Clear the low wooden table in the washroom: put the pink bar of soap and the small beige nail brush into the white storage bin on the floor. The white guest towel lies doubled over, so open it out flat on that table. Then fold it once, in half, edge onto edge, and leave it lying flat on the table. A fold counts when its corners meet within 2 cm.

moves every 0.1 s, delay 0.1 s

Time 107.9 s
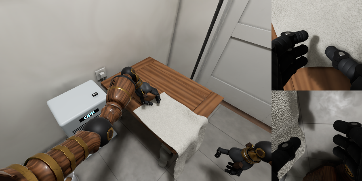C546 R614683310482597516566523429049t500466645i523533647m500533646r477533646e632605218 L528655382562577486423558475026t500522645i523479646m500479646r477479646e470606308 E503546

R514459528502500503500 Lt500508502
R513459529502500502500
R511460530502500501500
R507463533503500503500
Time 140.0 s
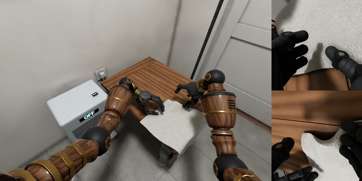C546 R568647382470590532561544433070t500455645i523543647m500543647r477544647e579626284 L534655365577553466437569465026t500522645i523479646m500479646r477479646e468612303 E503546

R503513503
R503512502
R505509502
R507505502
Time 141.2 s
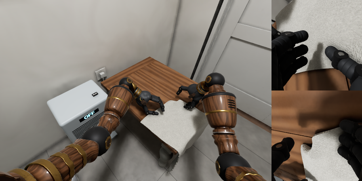C546 R573653385470590532560544433069t500455645i523542646m500542646r477541646e582625285 L534655365577553466437569465025t500522645i523479646m500479646r477479646e468612303 E503546

hold
Rm500503500r500505500
Ri500503501r500505500
Rm500503500r500505500
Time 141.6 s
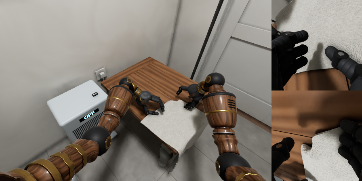C546 R573653385470590532560544433069t500455645i523542646m500542646r477542646e582625285 L534655365577553466437569465025t500522645i523479646m500479646r477479646e468612303 E503546

Rr500506500
hold
hold
Rm500503501
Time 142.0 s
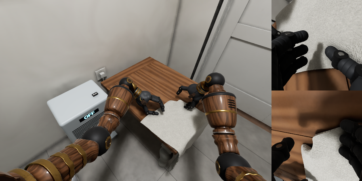C546 R573653385470590532560544433070t500455645i523543647m500543646r477543646e582624285 L534655365577553466437569465025t500522645i523479646m500479646r477479646e468612303 E503546

Ri500503500 Lt500505501
R501502498r500505501 L500502499
R500502495m500503500 L500502497
R500503490 L499502495
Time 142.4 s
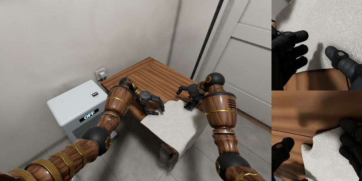C546 R573653385470590532560544433070t500455645i523543647m500543647r477543646e582625284 L534655365577553466437569465025t500522645i523479646m500479646r477479646e468612303 E503546

R499503486i500502499 L498501493
R498503484m500502500 L498501492
R497503483 L498502492
R497503483i500501500 L497502492t500506501
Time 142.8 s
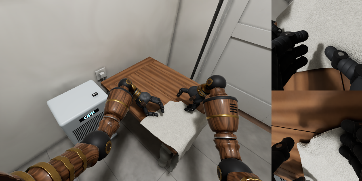C546 R572653380471590533561544434070t500455645i523544646m500544647r477543647e582627280 L533655363578553466437570465025t500522645i523479646m500479646r477479646e468615300 E503546

R498503483r500505500 L497501491
R498503486 L498501493
R499503492 Lt500507502
hold
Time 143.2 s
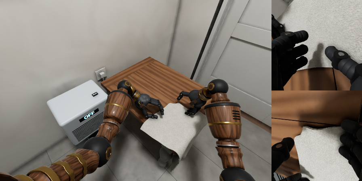C546 R572653374471590533561544434070t500455645i523544646m500544647r477543647e583630274 L532655360578553466437569465025t500522644i523479646m500479646r477479646e469619296 E503546

Ri500500501
Rm500501500
hold
Rr500506499
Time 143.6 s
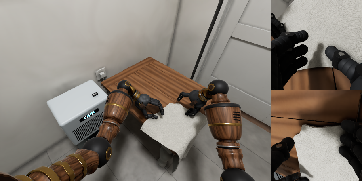C546 R571653373471590532561544434070t500455645i523543647m500543647r477543647e584630274 L532655360578553466437570465026t500522645i523479646m500479646r477479646e469619296 E503546

hold
hold
hold
Ri500501500m500501499r500505500
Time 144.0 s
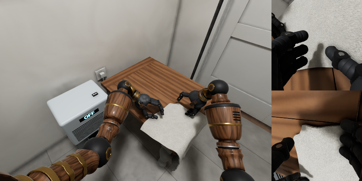C546 R571653373471590532561544433070t500455645i523543647m500543647r477543646e584630274 L532655360578553466437570465026t500522645i523479646m500479646r477479646e469619296 E503546

hold
hold
Rr500505501 Lt500506502
hold
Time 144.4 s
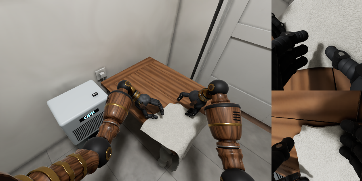C546 R571653373471590532561544433070t500455645i523543647m500543646r477543646e584630274 L532655360578553466437570465026t500522645i523479646m500479646r477479646e469619296 E503546

Rm500501501
hold
Rm500500501 L500502499
Rr500504501
